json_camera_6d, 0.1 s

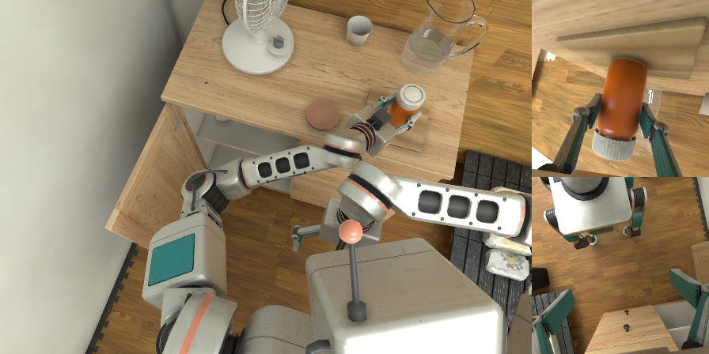R 140 172 808, -8 57 82, -95 -28 10, 144. L 347 -175 961, 70 -45 55, -65 -71 25, 60. Camera 1264, -1 -32 -95
{"right": {"position": [0.140, 0.172, 0.808], "rotation": [-0.289, 0.773, -0.565, -0.954, -0.282, 0.103], "gripper": 0.144}, "left": {"position": [0.347, -0.175, 0.961], "rotation": [-0.274, 0.537, 0.798, -0.655, -0.712, 0.254], "gripper": 0.060}}

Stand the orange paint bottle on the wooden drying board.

{"right": {"position": [0.140, 0.172, 0.807], "rotation": [-0.289, 0.773, -0.565, -0.954, -0.281, 0.103], "gripper": 0.144}, "left": {"position": [0.347, -0.173, 0.966], "rotation": [-0.273, 0.536, 0.799, -0.655, -0.712, 0.254], "gripper": 0.036}}
